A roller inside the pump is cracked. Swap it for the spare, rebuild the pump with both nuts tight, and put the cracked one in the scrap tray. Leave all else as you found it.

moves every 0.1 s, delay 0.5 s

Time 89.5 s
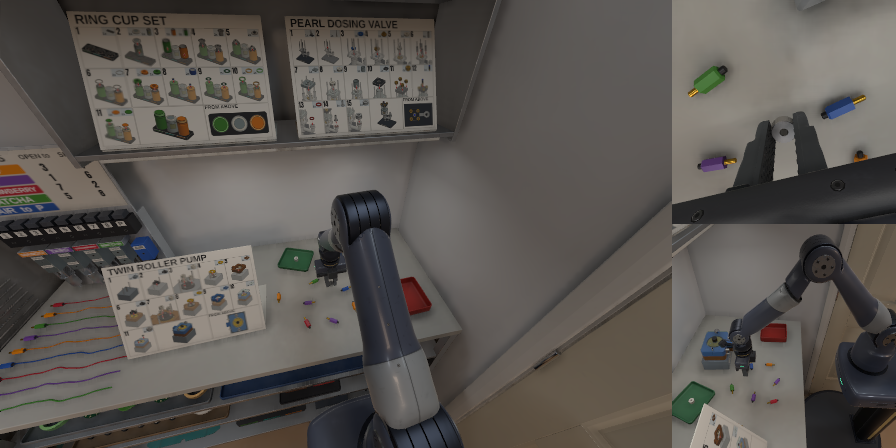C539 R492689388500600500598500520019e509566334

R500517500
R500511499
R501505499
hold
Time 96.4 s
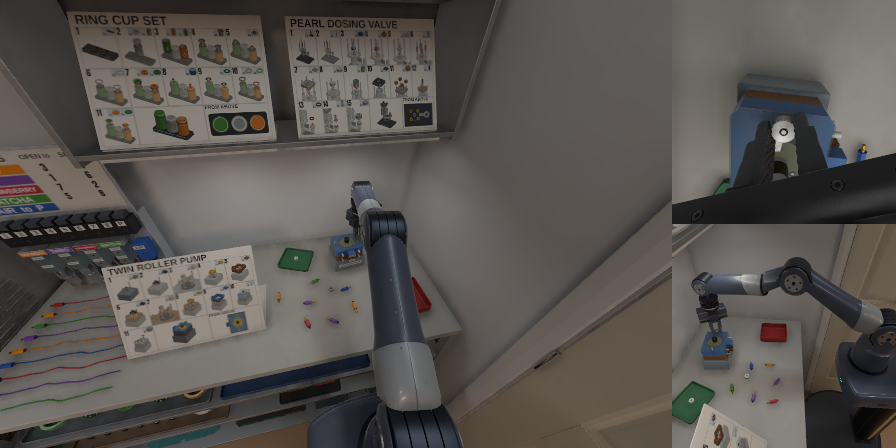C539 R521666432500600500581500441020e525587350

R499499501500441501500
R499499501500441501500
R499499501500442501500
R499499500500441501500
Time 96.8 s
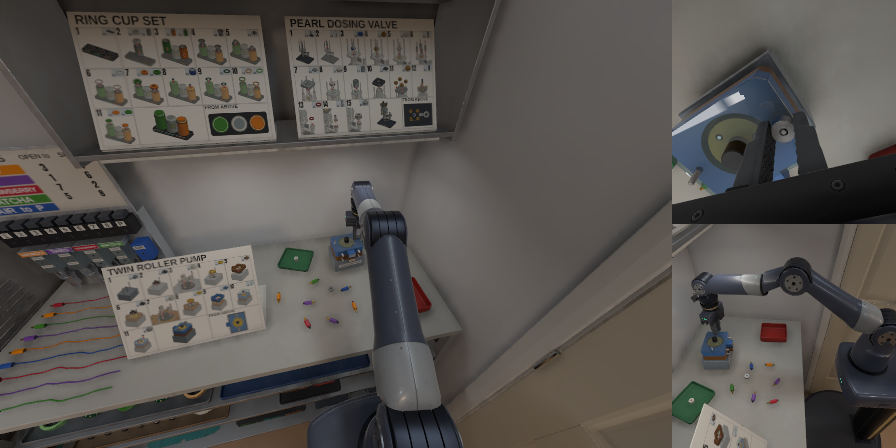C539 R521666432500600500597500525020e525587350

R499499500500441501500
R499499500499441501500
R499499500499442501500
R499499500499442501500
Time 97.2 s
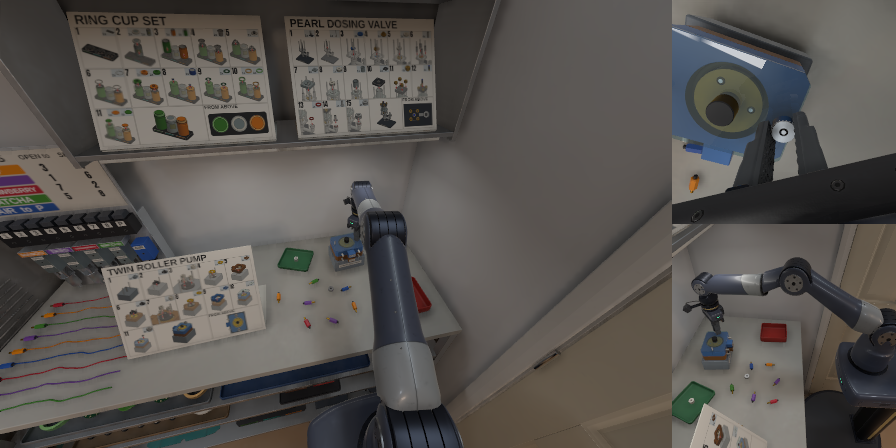C539 R521666433501600500541500591020e525587350

R499499499499441501500
R499499499500443501500
R499499499500462501500
R499499499500485501500
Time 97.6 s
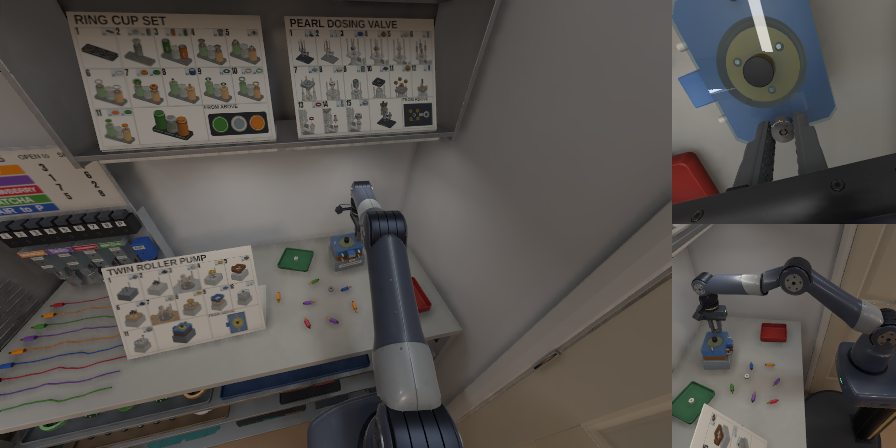C539 R521666433501600500455500589020e525587350

hold
hold
R499499499500525500510
R499499499500550500507
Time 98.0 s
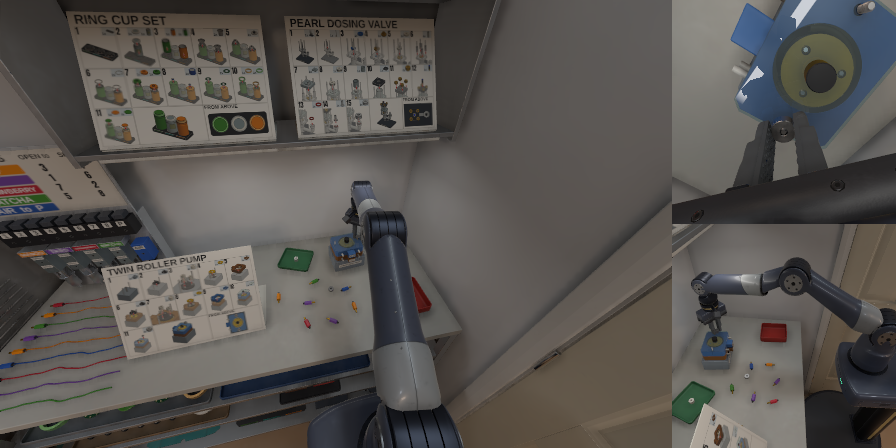C539 R521666433500600500403500525020e525587350

R500499499501558500500
R501499499501559500500
R501499499500558500500
R501500499500559500500
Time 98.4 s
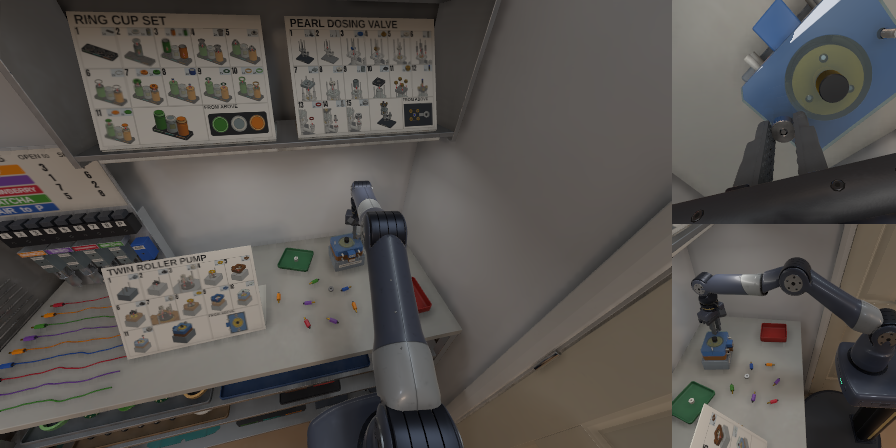C539 R521666433500600500403500524020e525587350

R501500499500559500500
R500499499500558500500
R500499499500559499500
R500499499500558499500
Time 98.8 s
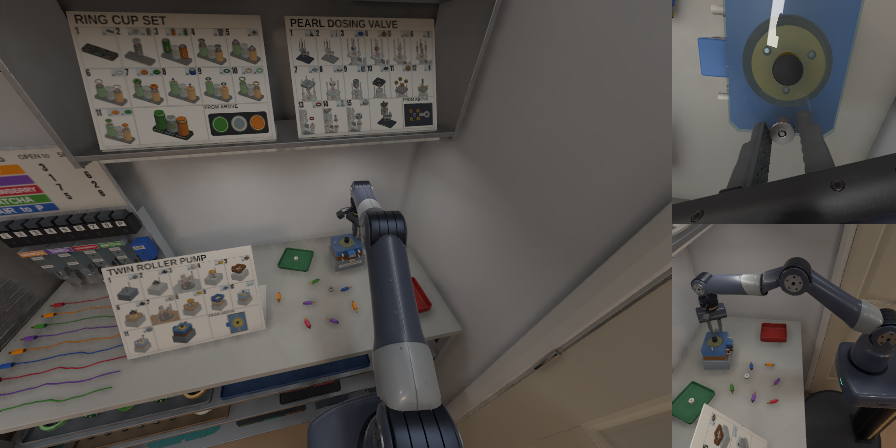C539 R521666433500600500456500590027e525587350

R500499499501557500500
R501499499501559500500
R501499499500559500500
R500499499500558500500
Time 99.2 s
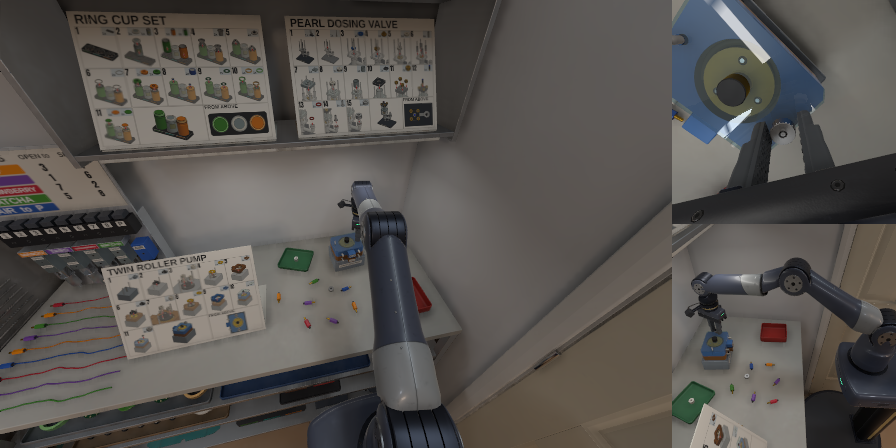C539 R521666433500600500543500590027e525588350

R500499499500558499500
R500499499500558499500
R500500499501558500500
R501499499501558500500
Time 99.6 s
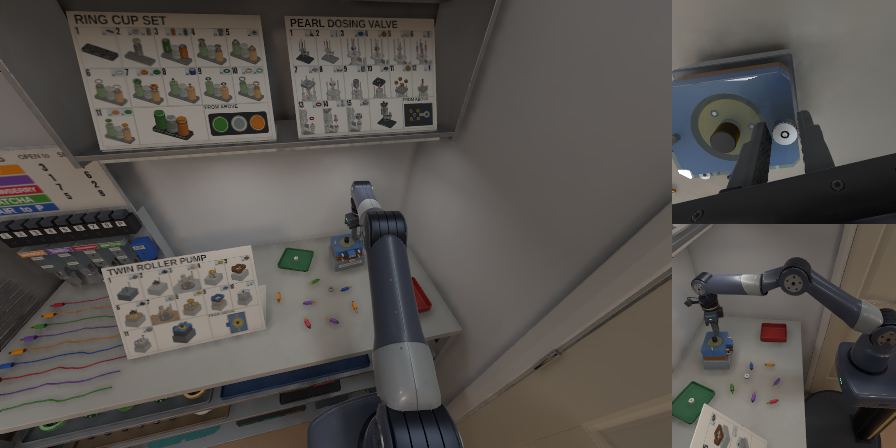C539 R521666433500600500597500523027e525587350

R501498499500558500500
R500499499500558500500
R500500499501559499500
R500499499501559499500
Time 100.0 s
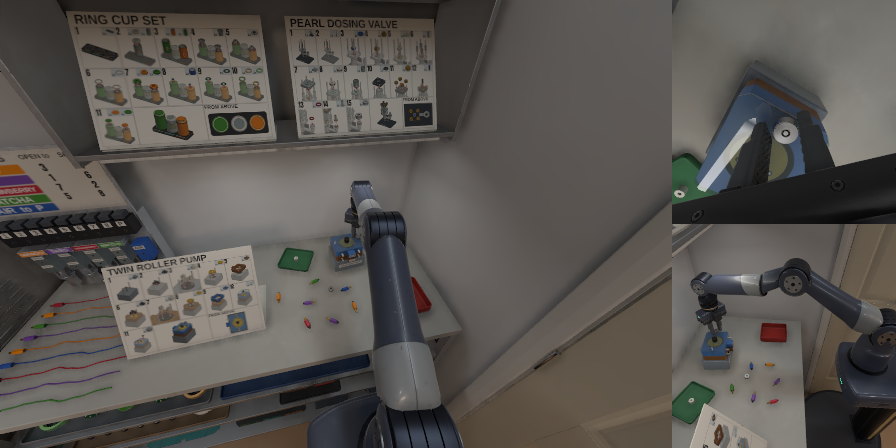C539 R521666433500600500579500439027e525587350

R500499499500559500500
R501499499500558500500
R501499499501559500500
R500499499501554499500
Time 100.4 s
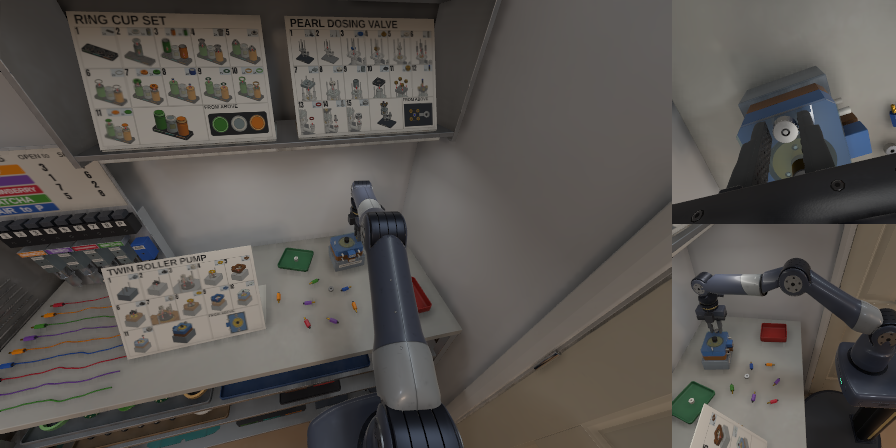C539 R521666433500600500503500400027e525587350

R500499499500533500500
R500500499500512500500
hold
hold
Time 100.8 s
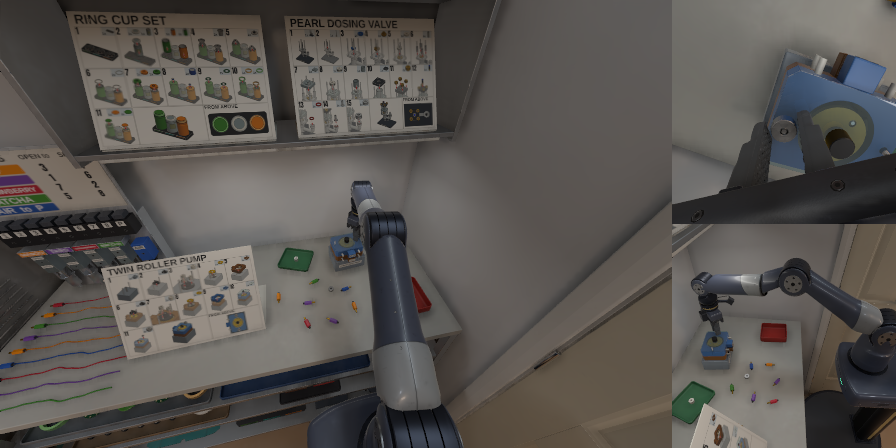C539 R521666433500600500423500436027e525587350

R500499499500475500485
R500499499500450500500
R501499499500441501500
R500499499500442501500
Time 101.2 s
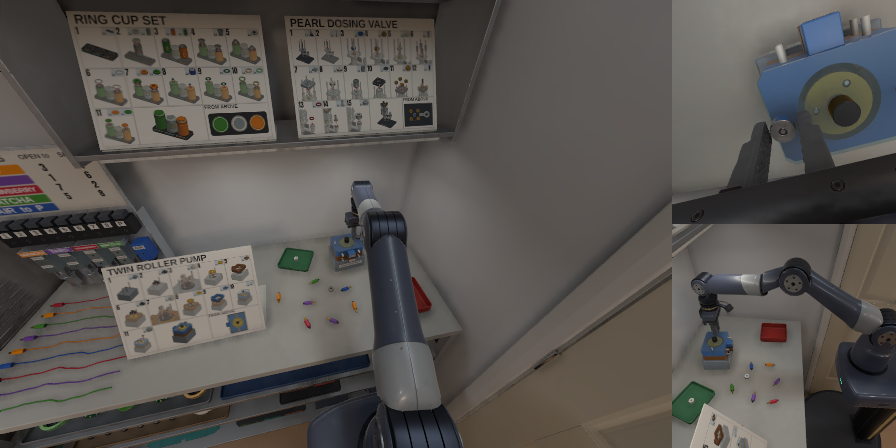C539 R521666433500600500404500472027e525587350

R501499499500441500500
R501499499499442500500
R501499500499442500500
R501499500499441501500
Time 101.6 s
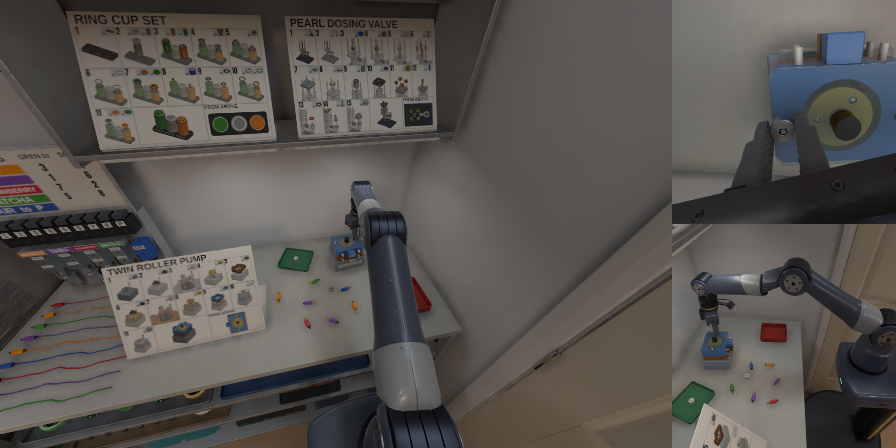C539 R521666433500600500428500431020e525587350

R501499500500441501500
R501499500500441500500
R501499501500442500500
R500499501500442501500
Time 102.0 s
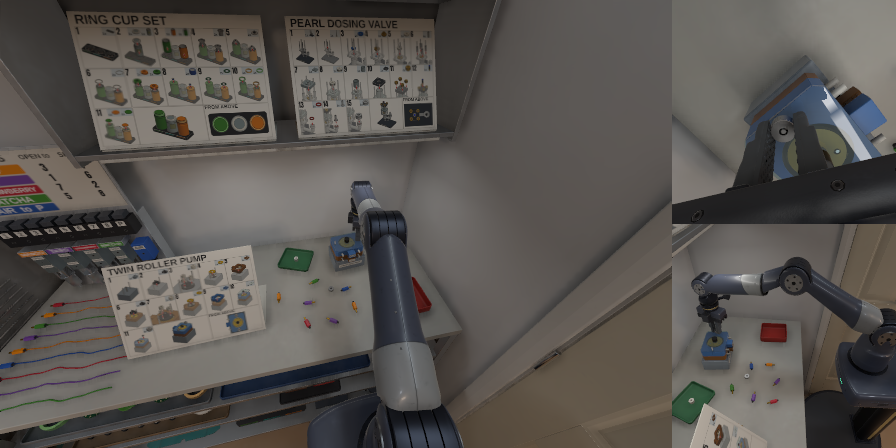C539 R521666433500600500509500400020e525587350

R500499501500442501500
R500499501500442501500
R500499501500441501500
R500499501501441501500
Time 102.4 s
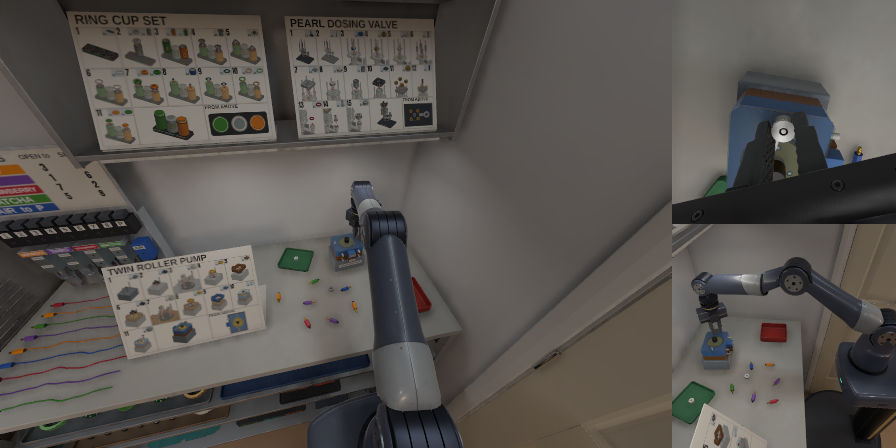C539 R521666432500600500583500445020e525587350

R499499501501441501500
R499499501500442501500
R499499501500441501500
R499499500500442501500
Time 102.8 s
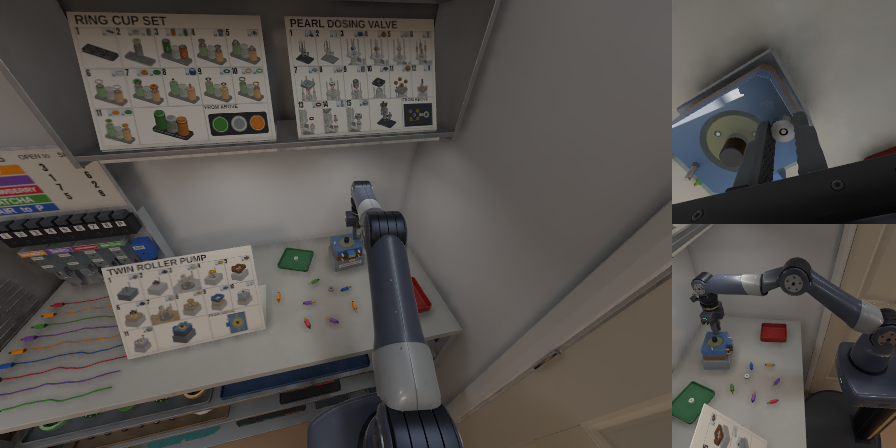C539 R521666432500600499595500530020e525588350

R499499500500442501500
R499499500500441501500
R499499500499442501500
R499499499499442501500
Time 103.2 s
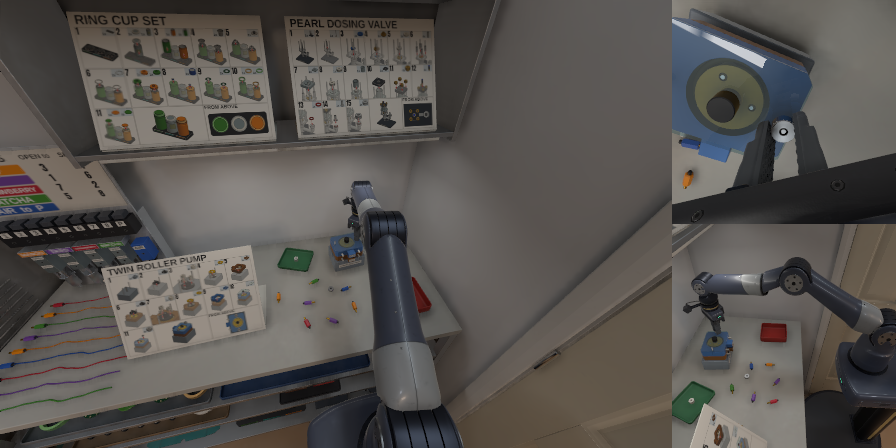C539 R521666433501600500536500593020e525587350

R499499499499441501500
R499499499500445501500
R499499499500467501500
R499499499500488500500
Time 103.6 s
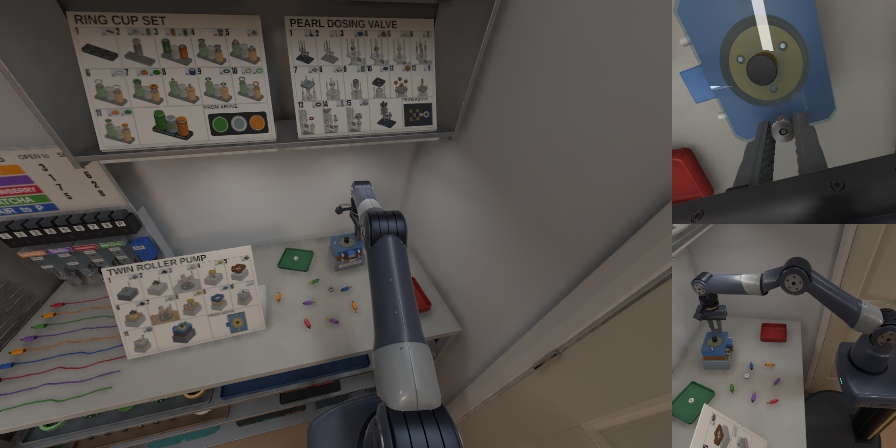C539 R521666433501600500450500587020e525587350

hold
hold
R499499499500525500510
R500499499500550500507
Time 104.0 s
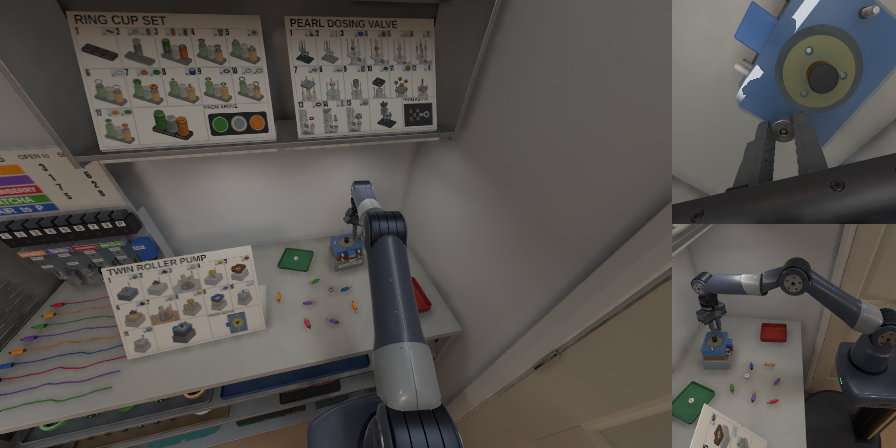C539 R521666433500600500403500523020e525587350

R500499499500558500500
R501499499501558500500
R501499499501559499500
R500499499500558499500
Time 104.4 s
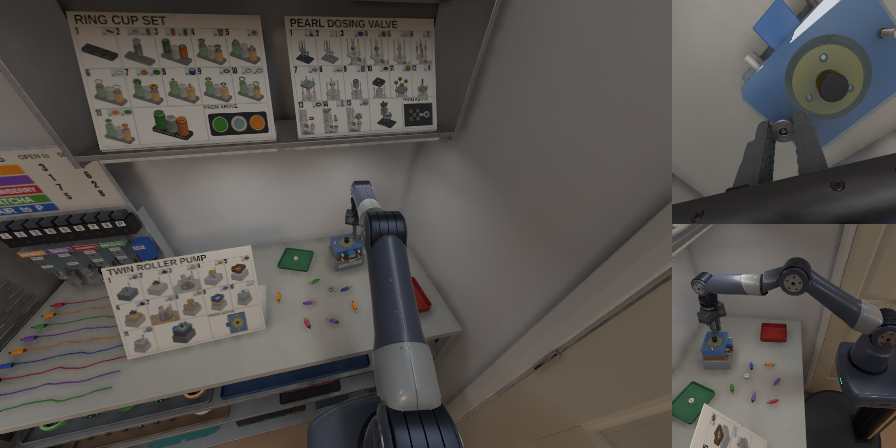C539 R521666433500600500403500524020e525587350

R500500499500558500500
R500500499500559500500
R501499498500559500500
R500499499500558500500
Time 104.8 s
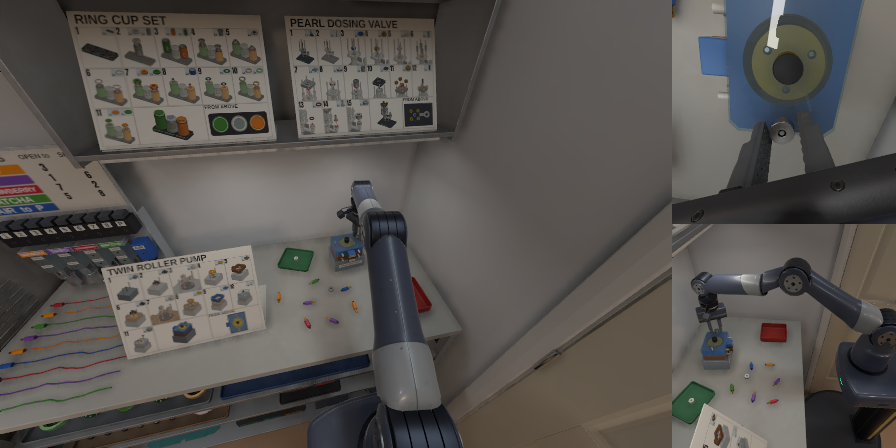C539 R521665433500600501456499590027e525587350

R501498499501558499500
R500499499500559499500
R500499499500558500500
R501500499501559500500
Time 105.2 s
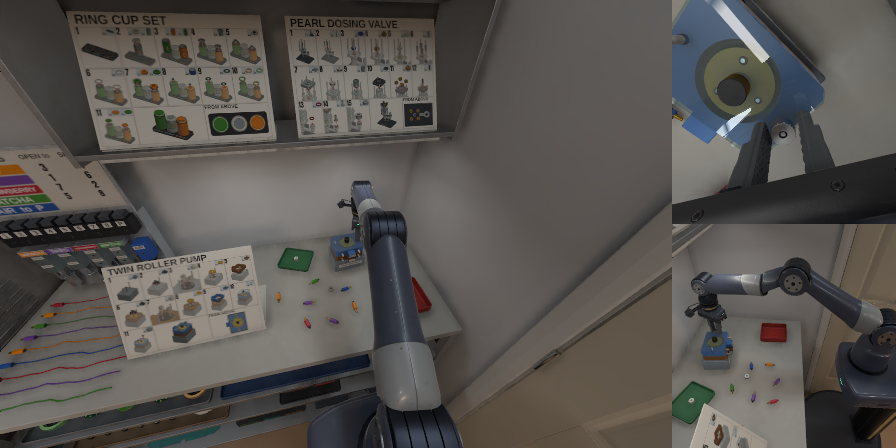C539 R521666433500600500543500590027e525587350

R501499499501558500500
R500499499500558500500
R500500499500558500500
R500499499500558500500
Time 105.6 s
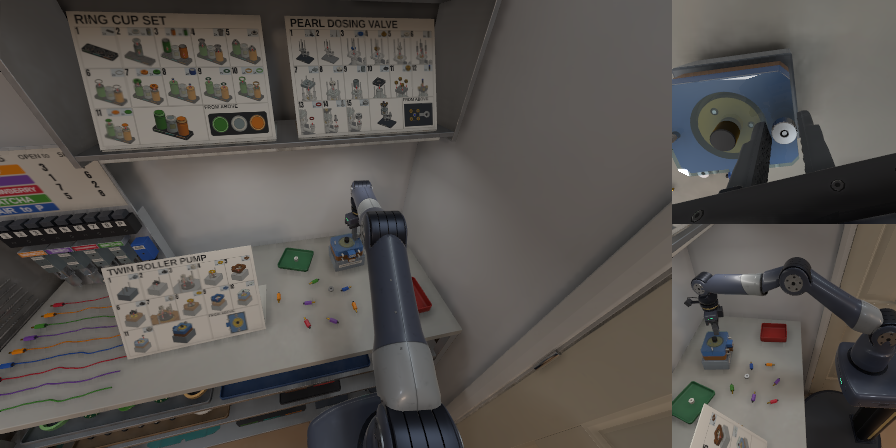C539 R521665433500600500597500524027e525588350

R500498499500558499500
R501499499501559499500
R500500499501558500500
R501499499501559500500
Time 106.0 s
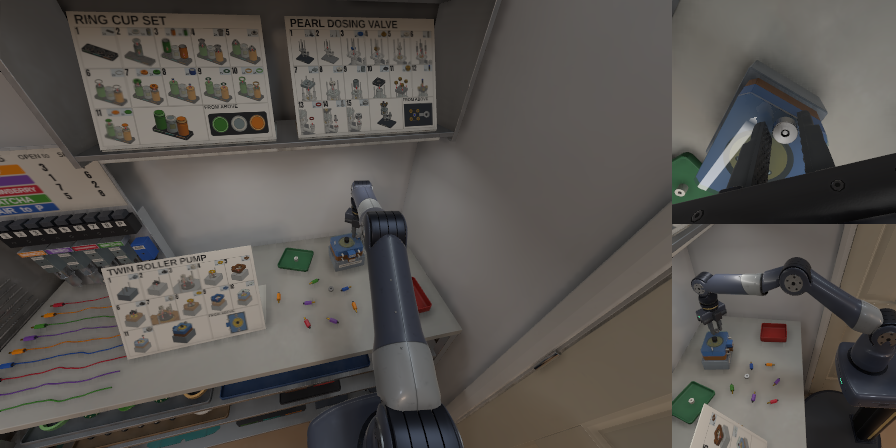C539 R521666433500600500580500440027e525587350

R501499499500558500500
R500499499500559500500
R500500499500557499500
R500499499500554499500
